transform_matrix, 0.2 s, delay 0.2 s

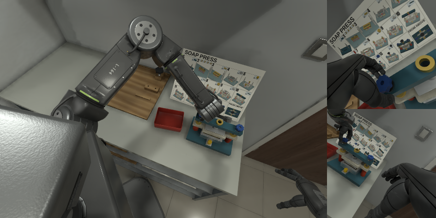R 543 -189 250, -10 26 -96, 72 68 12, 81, tips 13 -10 103, 18 89 104, 3 90 105, -11 90 102, -24 88 86. L 534 165 171, -1 -1 -100, -67 -75 2, 43, tips 13 -11 104, 20 -67 105, 5 -67 105, -8 -34 55, -18 -33 50. Base. Camera 187 -57 753, 29 47 -83, 88 -47 4
right matrix: -0.688 0.720 -0.096 0.543 0.680 0.685 0.264 -0.189 0.256 0.116 -0.960 0.250; gripper: 0.081; thumb: 0.013 -0.010 0.103; index: 0.018 0.089 0.104; middle: 0.003 0.090 0.105; ring: -0.011 0.090 0.102; little: -0.024 0.088 0.086
left matrix: 0.745 -0.667 -0.010 0.534 -0.667 -0.745 -0.012 0.165 0.001 0.016 -1.000 0.171; gripper: 0.043; thumb: 0.013 -0.011 0.104; index: 0.020 -0.067 0.105; middle: 0.005 -0.067 0.105; ring: -0.008 -0.034 0.055; little: -0.018 -0.033 0.050
base: 0.000 0.000 0.000

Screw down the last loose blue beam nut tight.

right matrix: -0.688 0.720 -0.096 0.542 0.679 0.685 0.264 -0.189 0.256 0.116 -0.960 0.250
left matrix: 0.904 -0.427 -0.001 0.534 -0.427 -0.904 0.006 0.165 -0.004 -0.005 -1.000 0.175; gripper: 0.013; thumb: 0.012 -0.018 0.104; index: 0.020 -0.060 0.105; middle: 0.005 -0.060 0.105
